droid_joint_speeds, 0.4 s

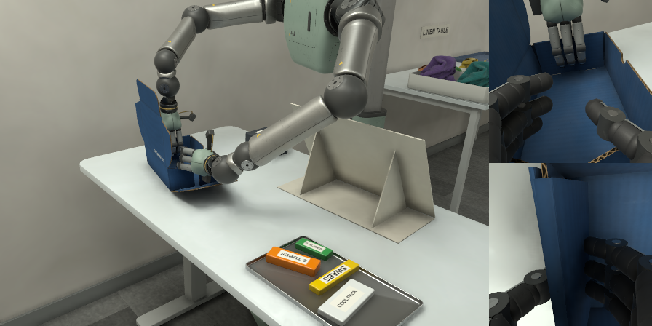R joints 83 18 -110 77 -70 -4 52, 560 -117 789, 1 -6 -100, -14 99 -6, 16, tips 0 -15 142, 23 20 146, 0 20 146, -23 19 146. L joints 51 52 -92 83 -3 44 123, 527 104 841, 15 -97 -21, -97 -9 -24, 30, tips 0 23 144, 23 -25 146, 0 -24 147, -23 -34 147. Torso joints 746. Base. Camera 823 1363 1361, -32 -87 -38, -94 34 2

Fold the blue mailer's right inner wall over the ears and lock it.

[0.00, 0.00, 0.00, 0.00, 0.00, 0.00, 0.00, 1.00, 0.000, 0.006, -0.004, 0.000, -0.005, -0.002, 0.000, -0.006, -0.003, 0.000, -0.003, -0.002, 0.00, 0.00, 0.00, 0.00, 0.00, 0.00, 0.00, 0.75, 0.000, 0.000, 0.000, 0.000, 0.000, 0.000, 0.000, 0.000, 0.000, 0.000, 0.000, 0.000, 0.000, 0.000, 0.000, 0.000]
